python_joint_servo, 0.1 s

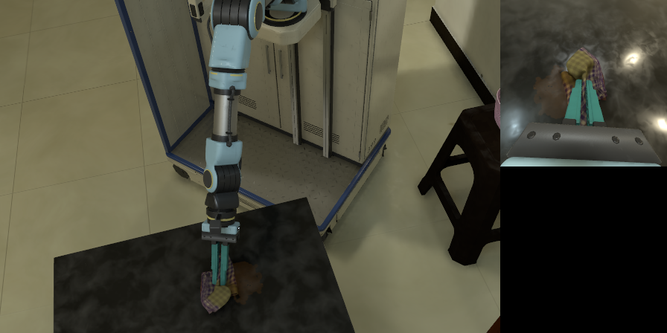R joints 71 61 1 80 132 3 44, 439 -861 769, 27 -59 -76, -91 -41 0, 7. Torso joints 630. Camera 950 -1268 1950, -42 47 -77, 82 56 -10
arm.servo_j([1.233, 1.070, 0.017, 1.402, 2.300, 0.054, 0.769])
arm.gripper.move(0.007)
torso.move(0.630)

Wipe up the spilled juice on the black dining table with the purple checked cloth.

arm.servo_j([1.316, 1.066, 0.049, 1.430, 2.250, 0.070, 0.748])
arm.gripper.move(0.006)
